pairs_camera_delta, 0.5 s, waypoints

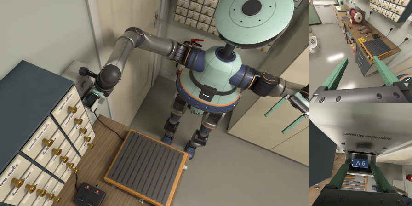R -255 -26 884, -49 29 82, 38 -77 51, 61. L 495 79 863, -70 69 19, -67 -72 19, 80. Camera 2079, 8 -52 -85

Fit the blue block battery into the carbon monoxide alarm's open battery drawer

R: position x=+53 y=-4 z=-47 rotation rx=-2.0 ry=-0.7 rz=+0.3 grip=+19 | L: position x=+0 y=+0 z=+0
